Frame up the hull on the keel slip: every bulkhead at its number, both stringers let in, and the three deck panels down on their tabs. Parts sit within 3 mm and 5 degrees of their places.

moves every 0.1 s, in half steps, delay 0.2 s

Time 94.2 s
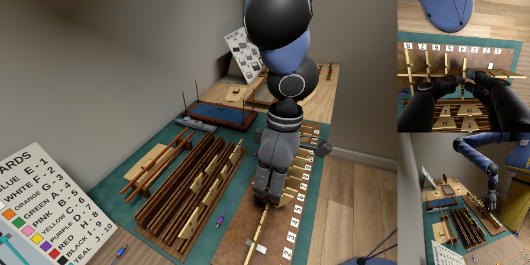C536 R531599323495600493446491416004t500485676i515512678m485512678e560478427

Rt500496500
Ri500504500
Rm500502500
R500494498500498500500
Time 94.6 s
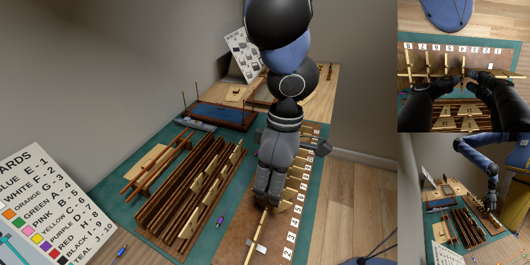C536 R531599323495600493446491416015t500480676i515518678m485517678e560478427

R498478499500494500500
R492462502500488500500
R474464511500470500500
R451474520500450500500e496458507
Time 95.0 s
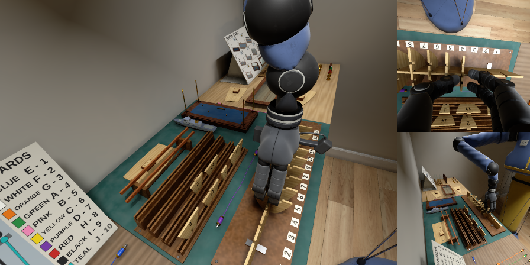C536 R530595323495600492450491414016t500480676i515518678m485518678e560475428

R438488524500440500500e492462502
R434494525500440500500e491470496
R435498522500440500500e487472491
R434496523500438500500
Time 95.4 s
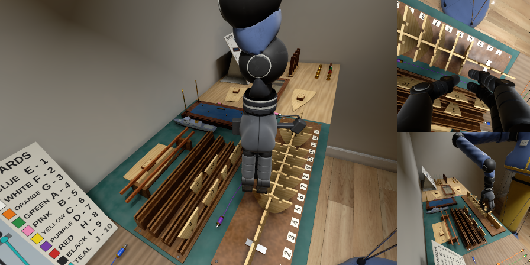C536 R520592327498600491483491402016t500480676i515518678m485518678e559469428

R436498524500438500500
R436498524500440500500
R434496523500440500500
R433496521500440500500e473472466
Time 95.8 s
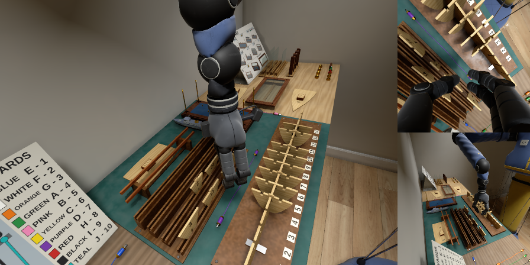C536 R506592333503600491527490404016t500480676i515518678m485518678e555463425

R435500522500440502500e472470464
R437502522500442502500e471474460
R453516518500446500500e473490459
R466522513500456500500e476496461
